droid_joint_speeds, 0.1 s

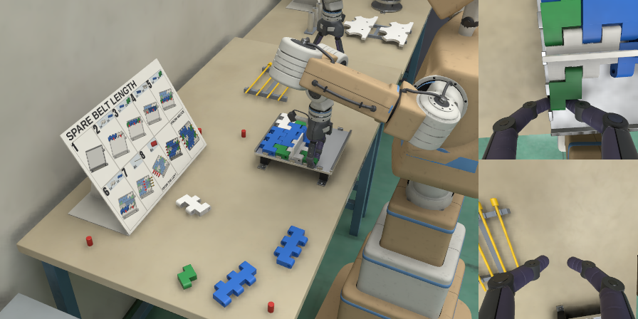R joints 122 30 -129 89 -68 27 -25, 441 -309 1002, 0 0 -100, -98 18 0, 24, tips 0 -21 146, 0 20 146. L joints 107 11 -112 118 -66 6 -73, 306 123 924, 0 0 -100, 3 -100 0, 16, tips 0 17 144, 0 -16 145. Torso joints 522. Base. Camera -55 1247 1830, 37 -70 -61, -88 -47 0

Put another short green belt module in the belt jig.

[0.00, 0.00, 0.00, 0.00, 0.00, 0.00, 0.00, 0.81, 0.000, 0.000, 0.000, 0.000, 0.000, 0.000, 0.03, 0.04, 0.02, 0.05, -0.01, 0.01, 0.02, 0.85, 0.000, 0.000, 0.000, 0.000, 0.000, 0.000, 0.000, 0.000, 0.000, 0.00]
